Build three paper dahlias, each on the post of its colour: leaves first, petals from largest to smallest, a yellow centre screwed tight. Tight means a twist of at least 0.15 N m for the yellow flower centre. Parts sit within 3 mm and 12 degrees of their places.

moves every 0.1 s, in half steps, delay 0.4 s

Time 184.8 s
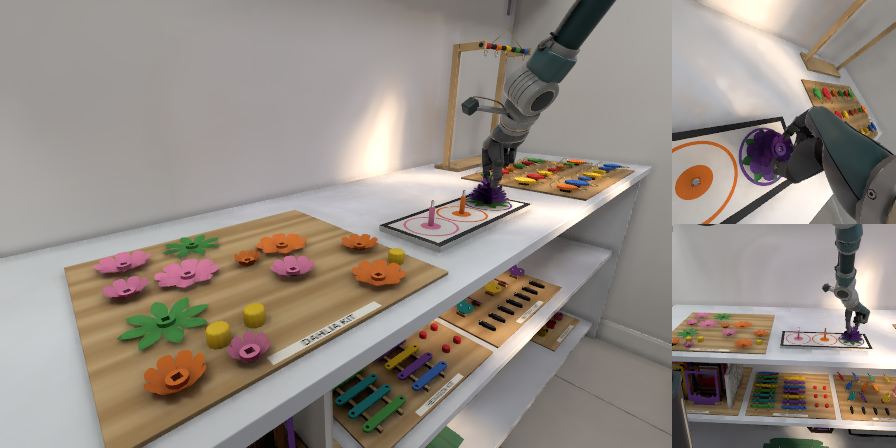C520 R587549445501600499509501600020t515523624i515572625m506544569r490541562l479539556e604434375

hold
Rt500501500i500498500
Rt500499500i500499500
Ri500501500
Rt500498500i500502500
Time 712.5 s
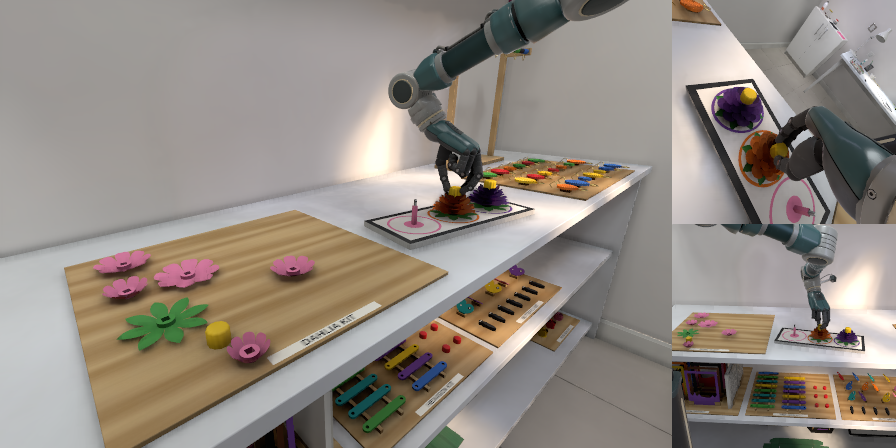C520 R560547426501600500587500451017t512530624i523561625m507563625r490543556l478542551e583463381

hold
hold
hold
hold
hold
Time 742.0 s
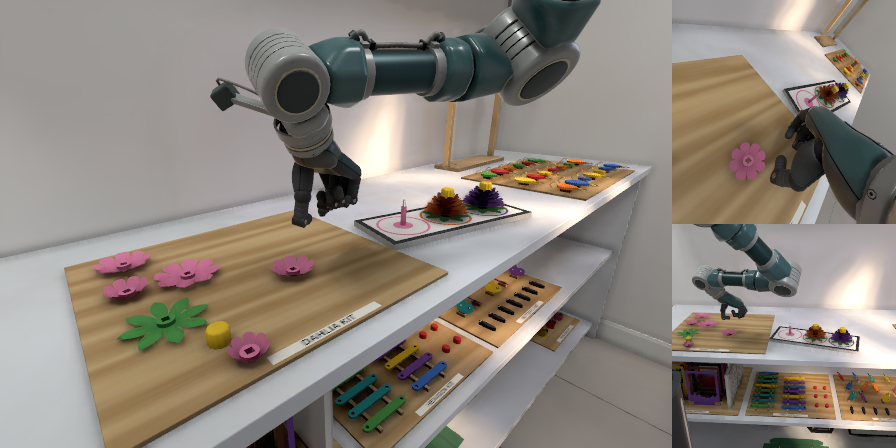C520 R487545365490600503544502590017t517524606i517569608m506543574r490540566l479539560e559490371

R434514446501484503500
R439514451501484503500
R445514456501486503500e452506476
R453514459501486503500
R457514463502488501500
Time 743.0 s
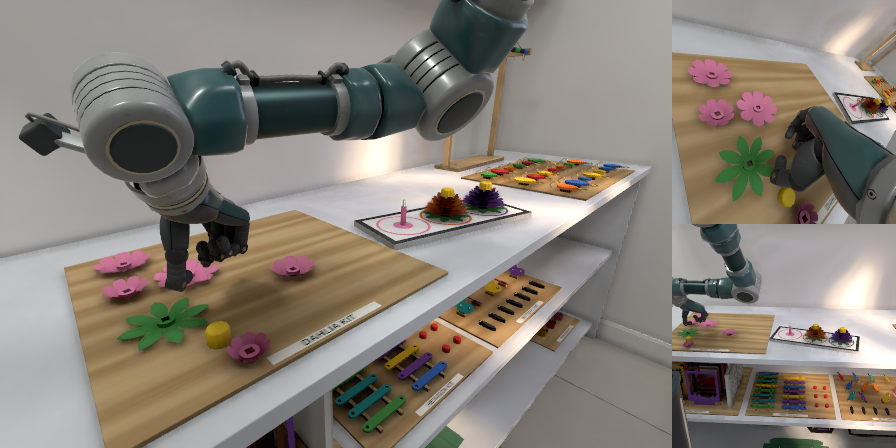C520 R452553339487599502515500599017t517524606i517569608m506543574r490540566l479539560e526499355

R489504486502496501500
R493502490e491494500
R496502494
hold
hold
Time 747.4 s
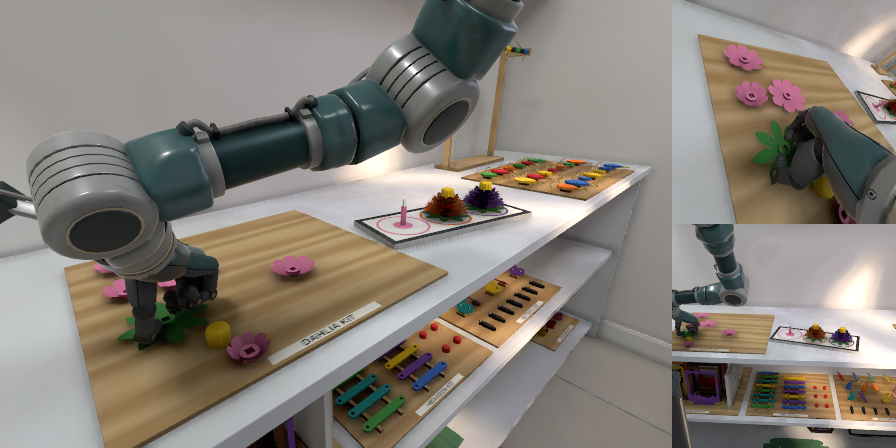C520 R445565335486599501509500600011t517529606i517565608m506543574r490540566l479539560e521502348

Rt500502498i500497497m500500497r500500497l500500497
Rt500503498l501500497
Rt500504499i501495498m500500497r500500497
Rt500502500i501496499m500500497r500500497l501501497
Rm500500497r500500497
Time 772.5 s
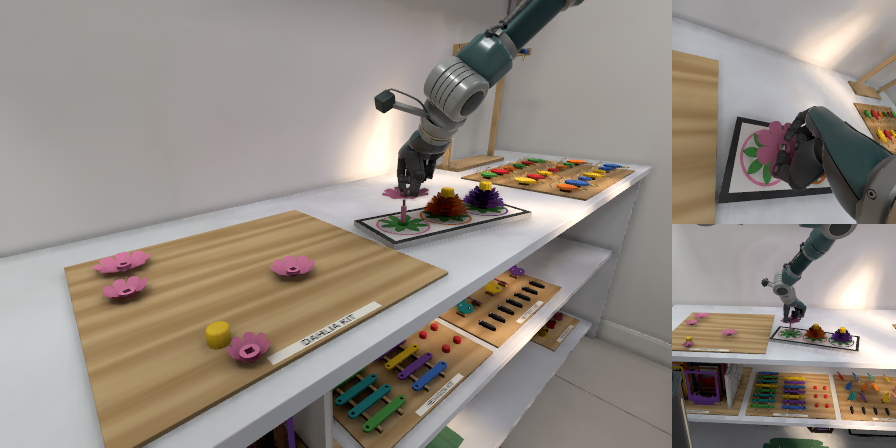C520 R531548411489599498491501600006t517532606i518564607m506544568r490541560l478540555e597441379

R497502497500504504500
R497504497500504504500
R499504497
R499506497499502502500
R500508496
R502508496
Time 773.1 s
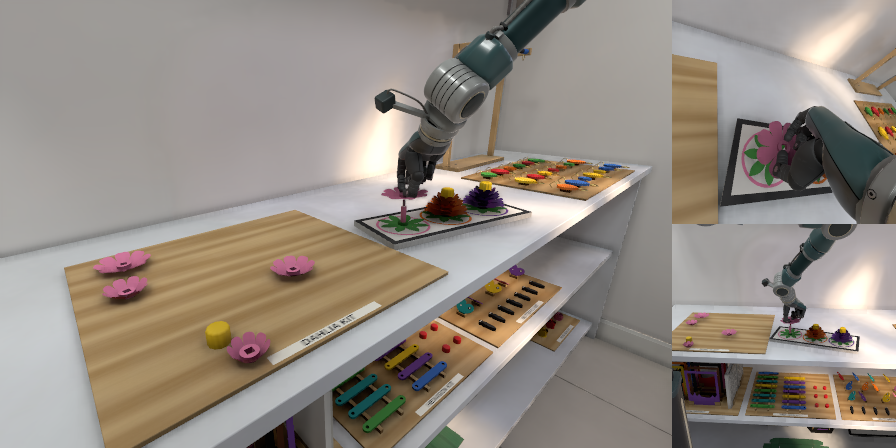C520 R530549411486599498494501600006t517532606i518564607m506544568r490541560l478540555e597442379

R501506498
R501506498
R501508498
R501506498
R500504496
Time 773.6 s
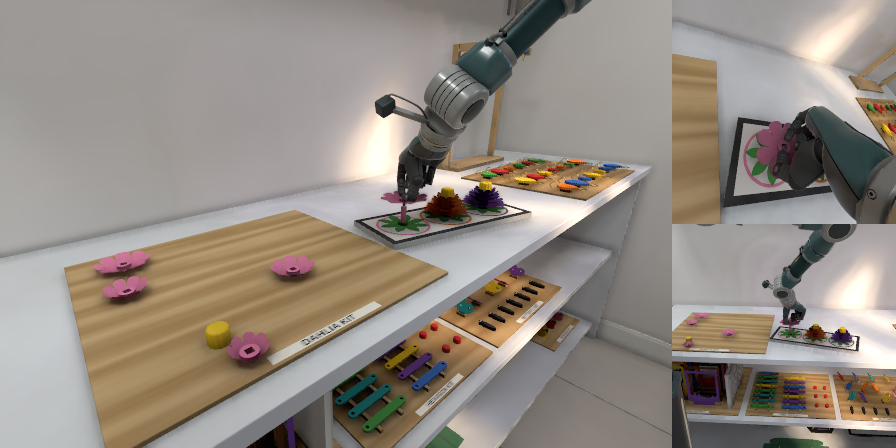C520 R530551411485599498495501600006t517532606i518564607m506544568r490541560l478540555e596443379

hold
hold
R501498498
hold
R501498498501500503500
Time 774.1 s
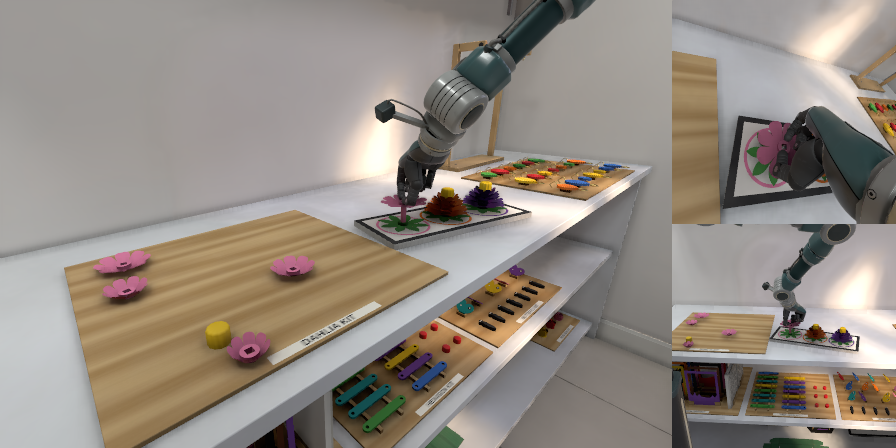C520 R530553411485599498495501600006t517532606i518564607m506544568r490541560l478540555e596445379

R501500498
hold
R501500498
R501502498
R501504498
hold
R499502497
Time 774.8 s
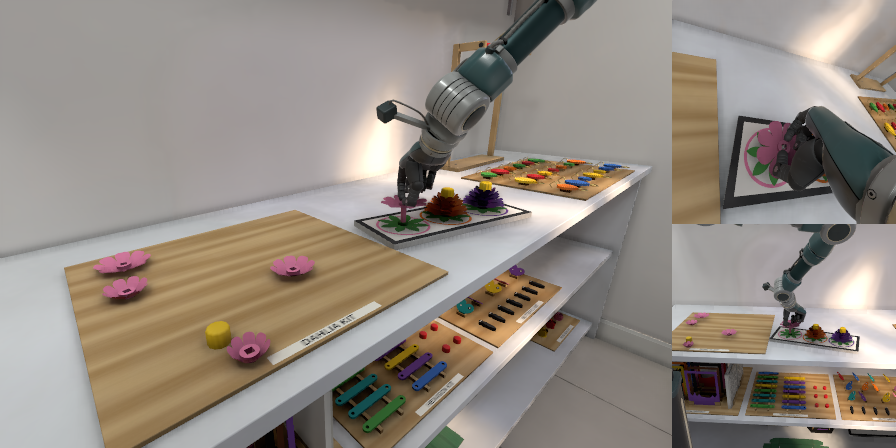C520 R530553411484599498495501600006t517532606i518564607m506544568r490541560l478540555e596445379

R499502497
R499506497
R501508498
R501510498
R501508498
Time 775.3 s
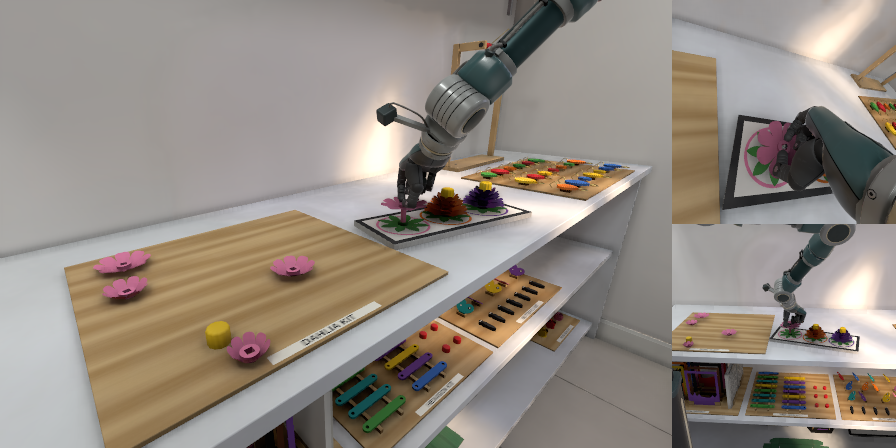C520 R530554411484599498495501600006t517532606i518564607m506544568r490541560l478540555e596446379

R499508497
R501510498
R501510498
R499510497
R499510497
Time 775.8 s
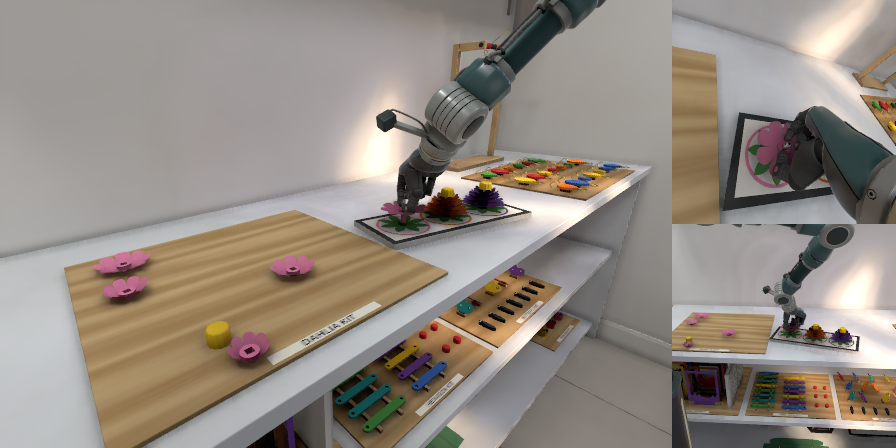C520 R530556411484599498495501600006t517532606i518564607m506544568r490541560l478540555e595448379

R501510498
R501510498
R501510498
R501508498
R501504498
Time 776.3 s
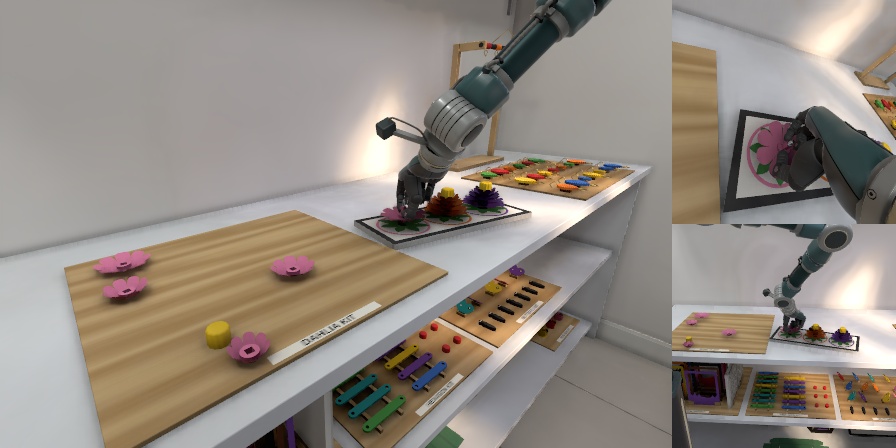C520 R530559411484599498495501600007t517532606i518563607m506544568r490541560l478540555e594450379

hold
hold
hold
Rt501501499i500499500
Rt500501500i500499500
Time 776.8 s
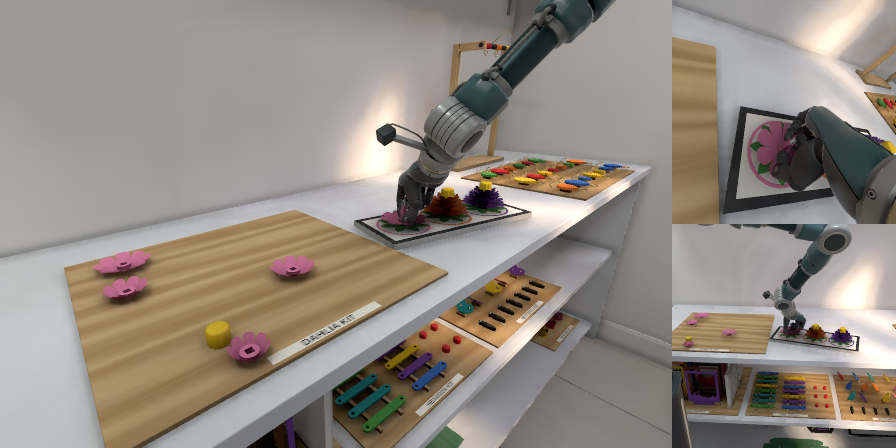C520 R530561411484599498495501600007t518532606i518563607m506544568r490541560l478540555e594452379

Rt500499500i500501500
Rt500498500i500502500
Rt500497501i500503500
Rt500496502i500504500
Rt499493501i499506500m500500502r500500501l500500501
Rt499493501i499506501m500500504r500500502l500500502
Rt499493501i499505501m500500505
Rt499495500i499504501r500500502l500500502
R500502496m500500502r500500502
Rt500499499i500501500m500500502r500499504l501499503
Rt501504499i501496499m499500500r500499502l501499502
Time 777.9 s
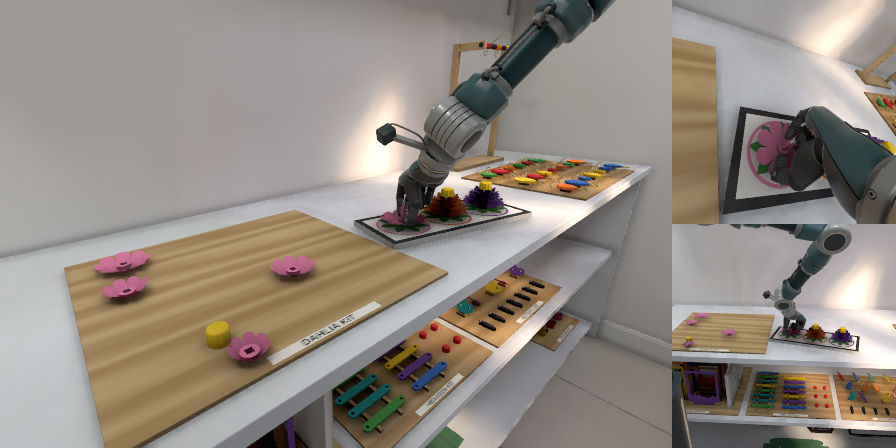C520 R530561411484599498495501600016t517526607i517569607m506544570r490541561l478540555e594452379

Rt501510498i501491497m500500497r500500499l501499499
Rt501515496i502486495r500500497
Rm500500497
Rt501505499i501495500m500500497r500500497l500500498
R501500498t500498501i499501502m500500497l501500498
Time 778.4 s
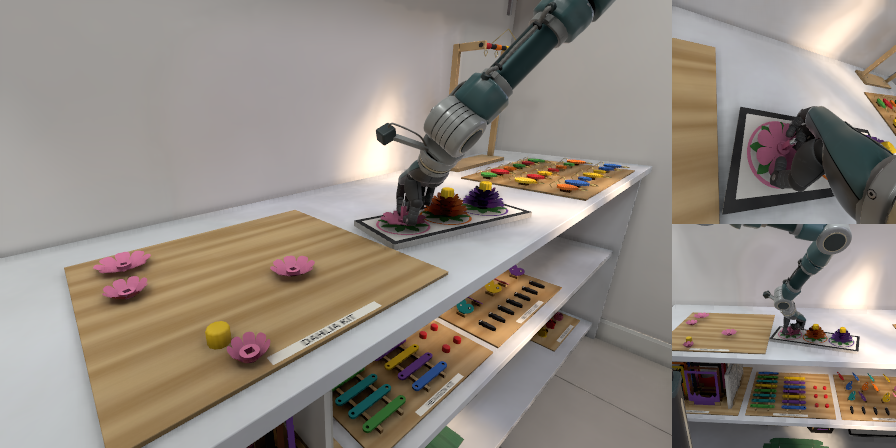C520 R530561411484599498495501600018t517524606i517570607m506544574r490540565l479539559e594452379

Rt500496503i499504504m500500497r500500497l501501498
Rt500494503i499506503m500500497r500500497l500500498
Rt499490503i498509503m500500501r499501500l499501500
Rt499491502m500500503r499500502l499500502
R499498497m500500505r500500504l500500503
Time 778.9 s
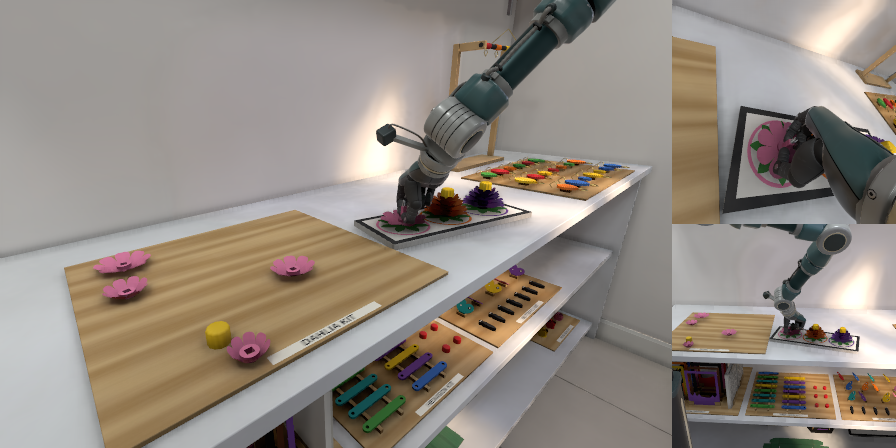C520 R530562411484599498495501600002t518535604i519560605m506544568r490541561l479539555e594452379

R499492497i500502500m500500504l501499503
R501488498m500500503r500500503
R501478498500498500500m500500503l500500502
R499468497r500500502l500500502
R499462497500500500500
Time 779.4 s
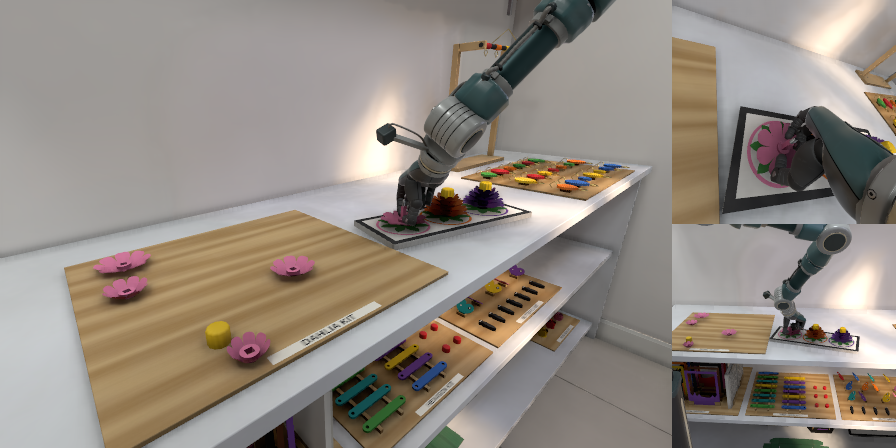C520 R530561411484599498495501600016t517525606i517569608m506543570r490541562l478540557e594451379

R499460497
R501462498
R501466498
R497476497
R494490495
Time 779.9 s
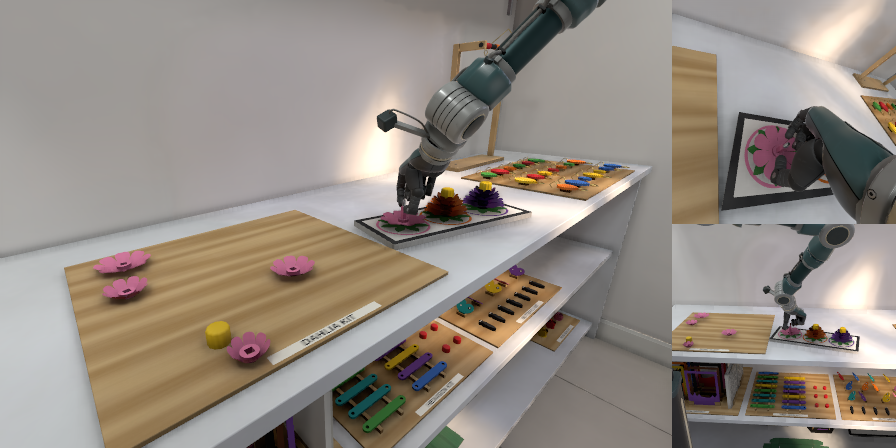C520 R530555411484599498494501600017t517525606i517569607m506543574r490541565l479539559e596447379

R488496492
R480494491
R471492487501498498500
R464492484
R455494482
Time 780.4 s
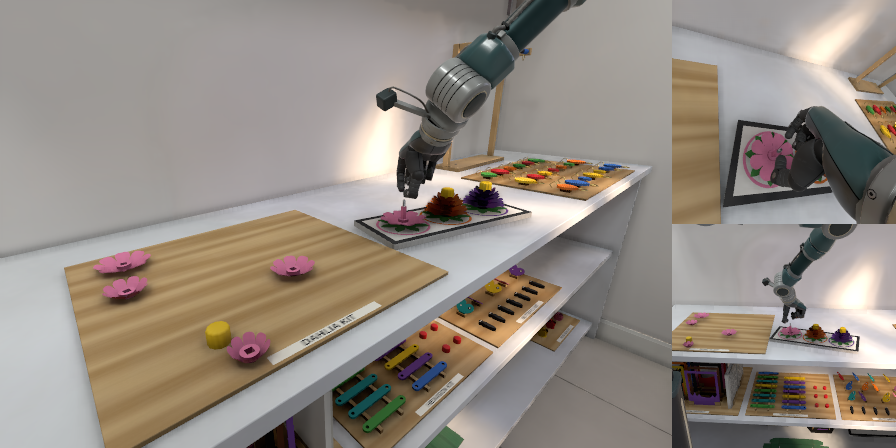C520 R530548411484599498494501600017t517525606i517569607m506543574r490541566l479539560e597442379

R448494479501498498500e477530507
R439496475
R431498473501498498500
R424502470500498496500
R415500470
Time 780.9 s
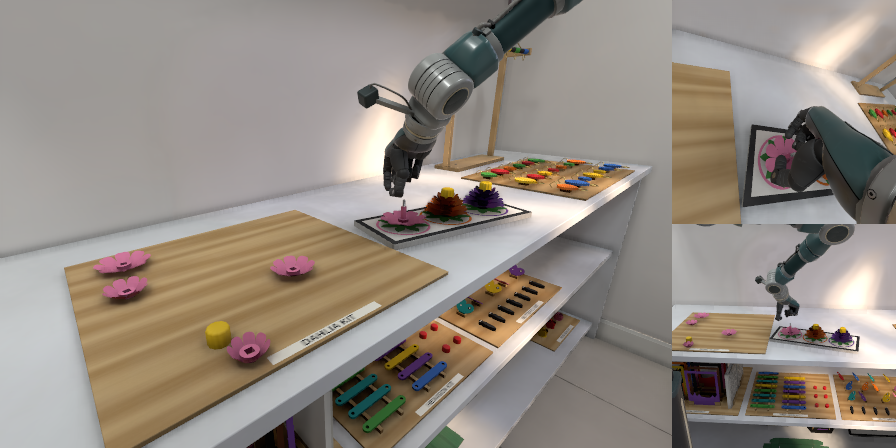C520 R522547408485599498493501600017t517525606i517569607m506543574r490541566l479539560e595446379

R411498469502498496500
R411500469502496496500
R411500469
R413500469501498498500e426546499
R414500468502498496500
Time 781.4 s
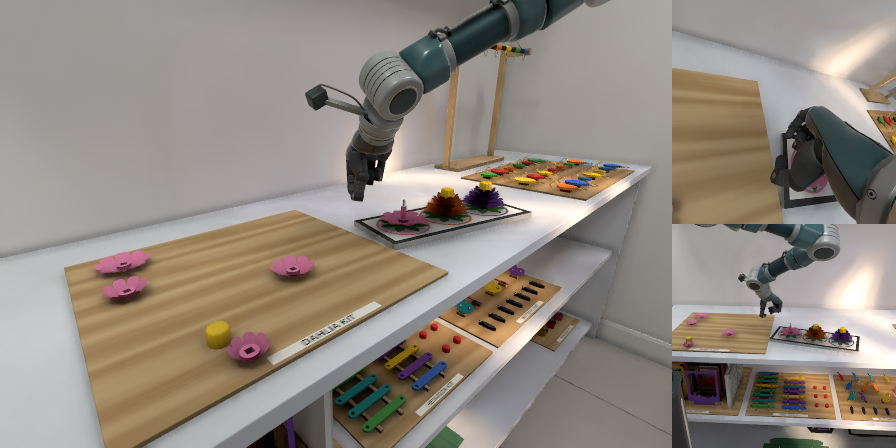C520 R500547401488599498491501600017t517525606i517569607m506543574r490541566l479539560e581463381

R414500468502498496500
R414502466502498496500
R414500468502496496500
R414500468e416524482
R414500468501498498500
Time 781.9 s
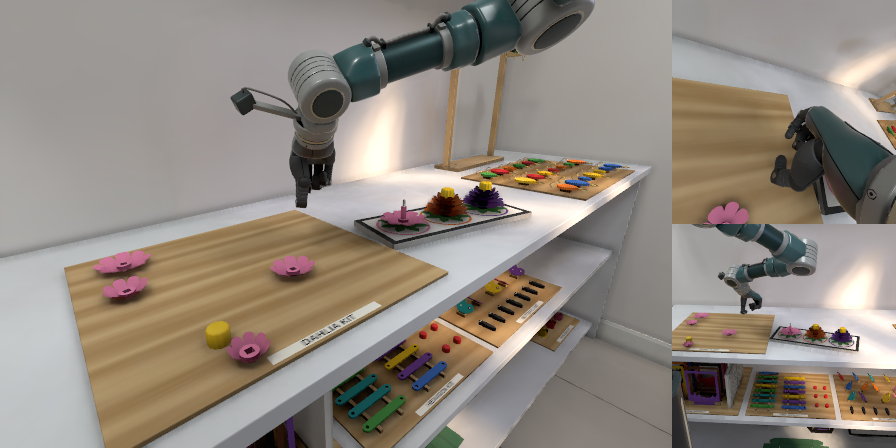C520 R478547394491600498489501599017t517525606i517569607m506543574r490541566l479539560e565474381

R412500467501498498500
R410500466502496496500
R412502467
R414504468501498498500e410500462
R417508469501498498500
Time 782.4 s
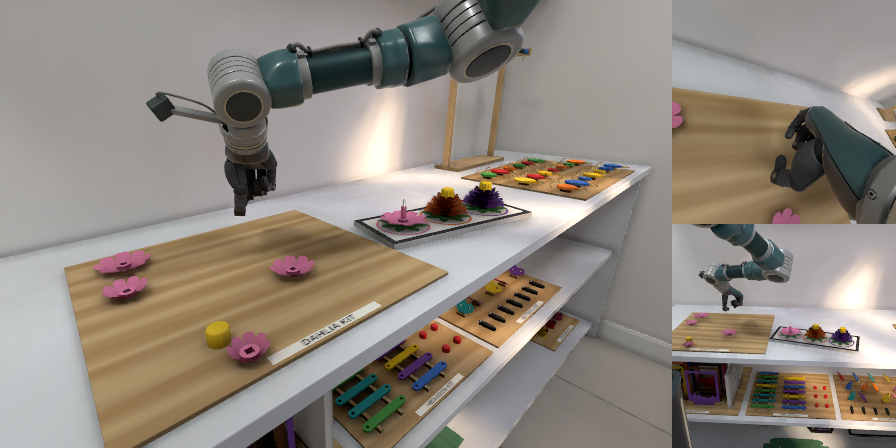C520 R453548385495600498487501599017t517525606i517569607m506543574r490541566l479539560e537484375

R423510472503498499500
R435514475503498497500
R442512478501498498500
R451512478501498498500
R456510480
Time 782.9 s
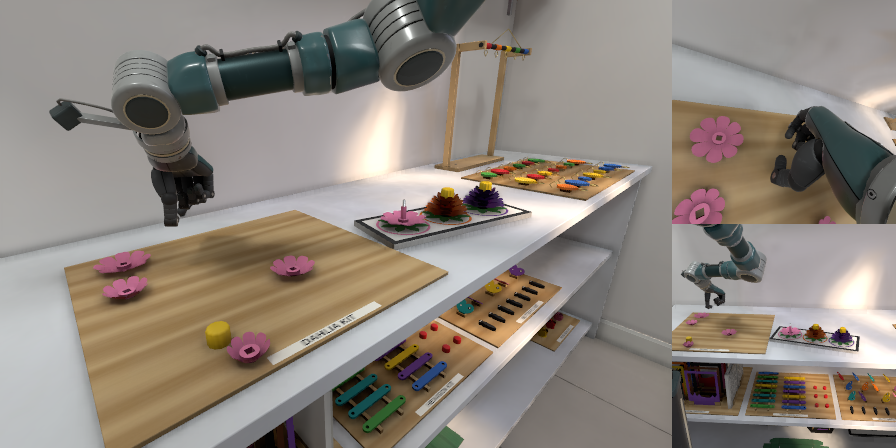C520 R429549378498600499484501599017t517525606i517569607m506543574r490541566l479539560e514485364

R465508484
R473506488500498500500
R482504492
R488502492
hold
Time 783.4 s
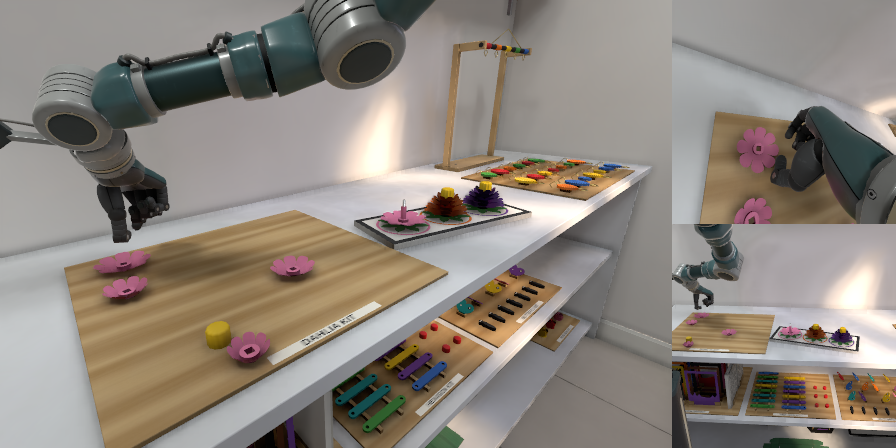C520 R416553373500600500483500599017t517525606i517569607m506543574r490541566l479539560e502484355

hold
hold
R501500498
hold
Rt500499502i499502504
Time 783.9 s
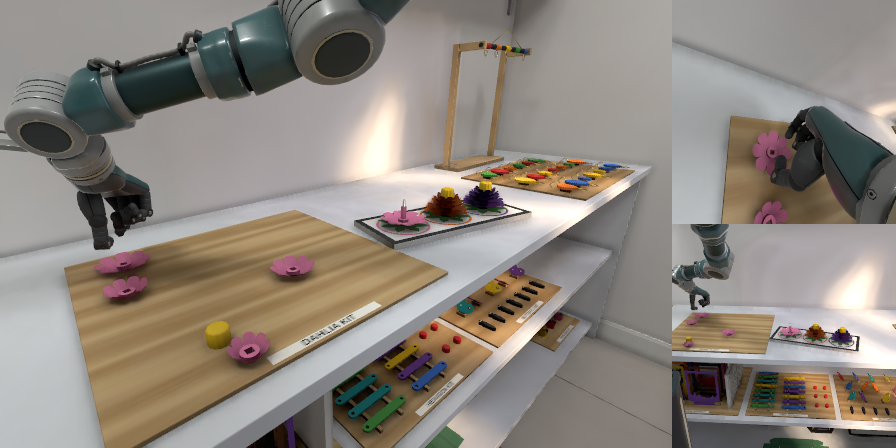C520 R411554371500600499482501598017t517525606i517569607m506543574r490541566l479539560e497483350

Rt501492511i498511513
Rt501480517i497525517
Rt501469514i499531511
Rt499472506i501520504
Rt498482500i501510499
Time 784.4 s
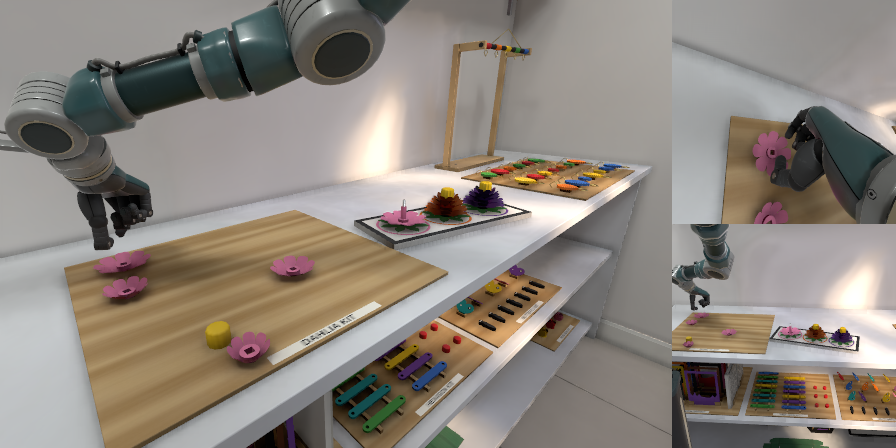C520 R411554371500600500482500598021t517523610i516573613m506543574r490541566l479539560e497483350

Rt497493499i500504499
hold
Rt499503501i500499500
R501500498t500510501i500495501
R501504498t500508501i500492501
R502508496t500511502i500489503m500500499l500500499
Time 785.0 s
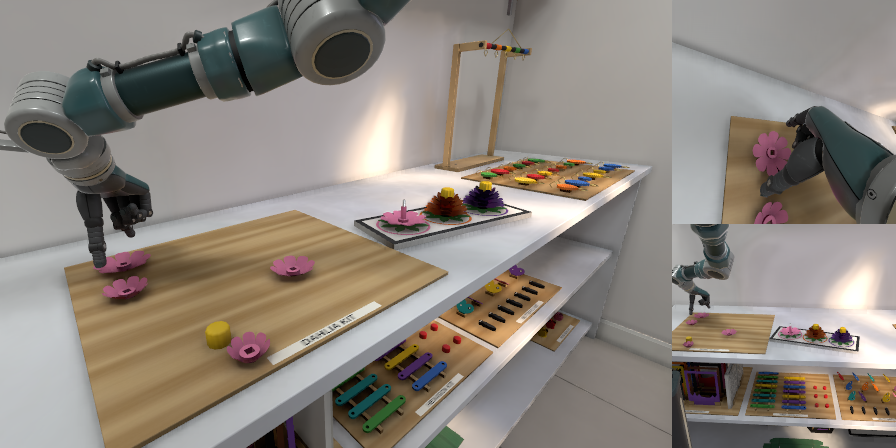C520 R411554371500600500482500598071t516488623i515604624m506543574r490541566l479539560e497483350

R503508497501502498500t500501500i500496501m500500501l501500500
R503508499t500506501i500493501m500501500l500500499
R503508499t501516500i501483500m500500498r500500498l500500498
R503508499t501529499i502471499m500500497r500500497
R501508498t500497499i500504499m500500501r500500501l500500501
